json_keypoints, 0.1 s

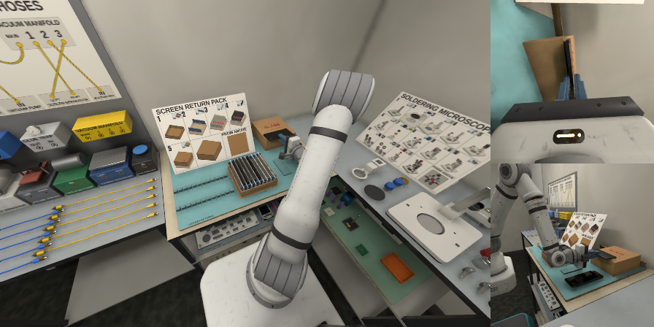R 552 -315 94, 99 -1 -11, 11 0 99, 9. Base. Head -23 46. Camera -3 119 612, 64 -27 -72, -39 -92 0
{"arm": {"points": [433.0, -314.0, 107.3, 550.6, -314.6, 79.7, 553.8, -314.7, 108.0]}, "base": [0.0, 0.0, 0.000], "head": [-0.399, 0.809]}

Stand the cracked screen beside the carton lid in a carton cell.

{"arm": {"points": [433.0, -314.0, 107.3, 551.1, -314.6, 83.9, 553.4, -314.6, 103.8]}}
